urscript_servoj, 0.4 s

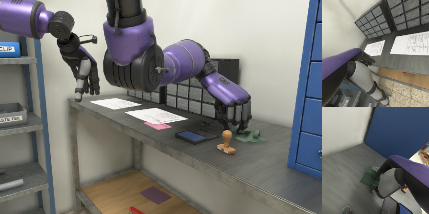R joints 20 1 20 78 -45 -97 104, 657 -691 905, 14 -11 -98, -57 -82 0, 13, tips 27 54 216, 27 111 218, 11 75 126, -17 71 112, -37 69 102. L joints 63 13 -92 87 25 -75 85, 764 -25 1008, 0 0 -100, -100 0 0, 168, tips 26 19 216, 37 -182 218, 7 -183 219, -22 -184 213, -49 -181 180. Torso joints 796. Camera -349 -502 1207, 97 11 -22, 11 -99 1
servoj([0.3551, 0.0103, 0.3413, 1.3669, -0.7795, -1.6927, 1.8190]) # right
rq_move(236) # right
set_thumb([0.027, 0.054, 0.216]) # right
set_index([0.027, 0.111, 0.218]) # right
set_middle([0.011, 0.075, 0.126]) # right
set_ring([-0.017, 0.071, 0.112]) # right
set_little([-0.037, 0.069, 0.102]) # right
servoj([1.0920, 0.2331, -1.6071, 1.5233, 0.4410, -1.3003, 1.4859]) # left
rq_move(0) # left
set_thumb([0.026, 0.019, 0.216]) # left
set_index([0.037, -0.182, 0.218]) # left
set_middle([0.007, -0.183, 0.219]) # left
set_ring([-0.022, -0.184, 0.213]) # left
set_little([-0.049, -0.181, 0.180]) # left
set_torso([0.796])

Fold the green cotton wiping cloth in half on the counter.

servoj([0.3552, 0.0105, 0.3397, 1.3545, -0.7827, -1.6878, 1.8264]) # right
rq_move(255) # right
set_thumb([0.028, 0.065, 0.214]) # right
set_index([0.028, 0.100, 0.215]) # right
set_middle([0.011, 0.075, 0.117]) # right
set_ring([-0.017, 0.072, 0.105]) # right
set_little([-0.036, 0.070, 0.096]) # right
servoj([1.0921, 0.2329, -1.6070, 1.5225, 0.4418, -1.3001, 1.4851]) # left
